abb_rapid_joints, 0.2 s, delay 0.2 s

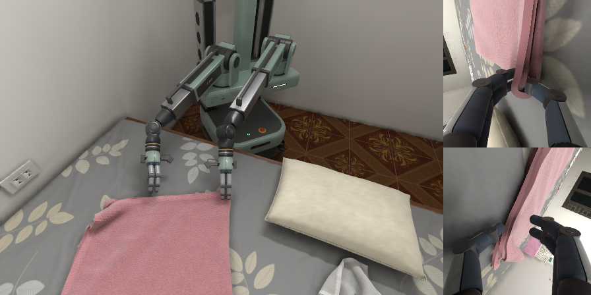R joints 57 78 104 61 -39 -98, 534 -668 43, 84 -28 -47, 53 25 81, 40, tips 0 -29 145, 12 28 147, -12 28 146. L joints -49 82 255 -36 -38 46, 665 -415 36, 74 -31 -60, -55 23 -80, 0, tips 0 11 146, 12 -6 147, -12 -7 147. Torso joints 197. Camera 1068 -612 775, -63 28 -73, 39 92 1
T_ROB_R: MoveAbsJ [57.0,77.6,104.1,60.6,-39.2,-98.4], vmax, fine, tool0;
T_ROB_R: g_MoveTo 40.3;
T_ROB_R: Set_thumb [0.0,-29.3,145.2];
T_ROB_R: Set_index [11.5,28.4,147.1];
T_ROB_R: Set_middle [-11.5,27.8,146.2];
T_ROB_L: MoveAbsJ [-49.5,82.5,255.0,-35.7,-38.0,46.2], vmax, fine, tool0;
T_ROB_L: g_MoveTo 0.0;
T_ROB_L: Set_thumb [0.0,10.7,146.1];
T_ROB_L: Set_index [11.5,-5.7,146.9];
T_ROB_L: Set_middle [-11.5,-6.7,147.2];
Set_torso [196.7];

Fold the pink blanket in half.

T_ROB_R: MoveAbsJ [53.6,80.7,126.7,42.9,-42.5,-70.3], vmax, fine, tool0;
T_ROB_R: g_MoveTo 40.7;
T_ROB_R: Set_thumb [0.0,-29.9,145.2];
T_ROB_R: Set_index [11.5,28.2,147.2];
T_ROB_R: Set_middle [-11.5,27.6,146.2];
T_ROB_L: MoveAbsJ [-49.5,82.5,254.8,-35.7,-38.0,46.0], vmax, fine, tool0;
T_ROB_L: Set_thumb [0.0,-19.8,127.7];
T_ROB_L: Set_index [11.5,17.6,134.5];
T_ROB_L: Set_middle [-11.5,17.6,133.8];
